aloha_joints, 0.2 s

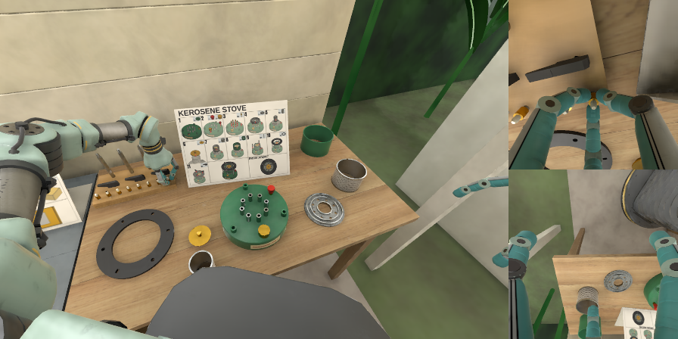R joints 113 75 -96 117 -123 127 88, 378 -400 298, 0 0 -100, 1 100 0, 142, tips 0 -82 147, 71 41 147, -71 41 147. L joints 85 50 -112 65 -103 77 -51, 552 450 47, 0 0 -100, 73 -68 0, 10, tips 0 13 147, 11 -6 147, -12 -7 147. Torso joints 404. Base. Camera 105 16 640, 68 14 -72, 20 -98 0
[1.491, 0.874, -1.962, 1.127, -1.796, 1.346, -0.899, 0.07, 0.000, 0.013, 0.147, 0.011, -0.006, 0.147, -0.012, -0.007, 0.147, 1.971, 1.310, -1.678, 2.039, -2.141, 2.217, 1.537, 1.00, 0.000, -0.082, 0.147, 0.071, 0.041, 0.147, -0.071, 0.041, 0.147, 0.404, 0.000, 0.000, 0.000]

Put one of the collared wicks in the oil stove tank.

[1.485, 0.873, -1.961, 1.127, -1.796, 1.341, -0.896, 0.00, 0.000, 0.011, 0.146, 0.007, -0.004, 0.145, -0.009, -0.005, 0.145, 1.971, 1.309, -1.678, 2.038, -2.141, 2.217, 1.538, 1.00, 0.000, -0.082, 0.147, 0.071, 0.041, 0.147, -0.071, 0.041, 0.147, 0.404, 0.000, 0.000, 0.000]
